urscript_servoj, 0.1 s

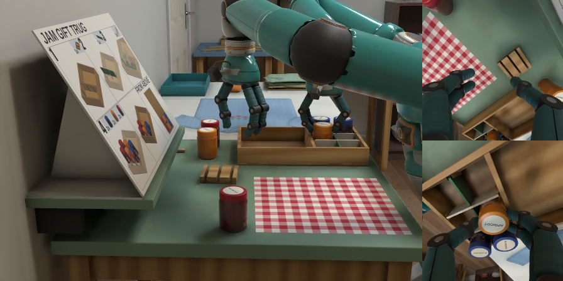R joints 141 70 -87 142 114 -88 120, 312 -163 74, -5 -19 -98, 93 -38 2, 39, tips 0 -28 145, 12 29 146, -12 28 146. L joints 133 53 -74 93 -74 98 26, 519 65 139, 1 0 -100, 70 -71 1, 58, tips 0 38 145, 12 -37 146, -12 -37 147. Torso joints 307. Base. Camera 508 1115 427, 6 -95 -29, -100 -6 -1
servoj([2.4579, 1.2289, -1.5245, 2.4760, 1.9929, -1.5363, 2.1013]) # right
rq_move(175) # right
set_thumb([0.000, -0.028, 0.145]) # right
set_index([0.012, 0.029, 0.146]) # right
set_middle([-0.012, 0.028, 0.146]) # right
servoj([2.3153, 0.9280, -1.2949, 1.6259, -1.2905, 1.7025, 0.4459]) # left
rq_move(137) # left
set_thumb([0.000, 0.038, 0.145]) # left
set_index([0.012, -0.037, 0.146]) # left
set_middle([-0.012, -0.037, 0.147]) # left
set_torso([0.307])
set_base([0.000, 0.000, 0.0000])

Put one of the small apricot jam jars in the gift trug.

servoj([2.4586, 1.2285, -1.5234, 2.4755, 1.9949, -1.5374, 2.1011]) # right
rq_move(169) # right
set_thumb([0.000, -0.030, 0.145]) # right
set_index([0.012, 0.031, 0.146]) # right
set_middle([-0.012, 0.030, 0.146]) # right
set_thumb([0.000, 0.038, 0.146]) # left
set_index([0.012, -0.036, 0.147]) # left
set_middle([-0.012, -0.036, 0.147]) # left
set_base([0.000, 0.000, -0.0001])
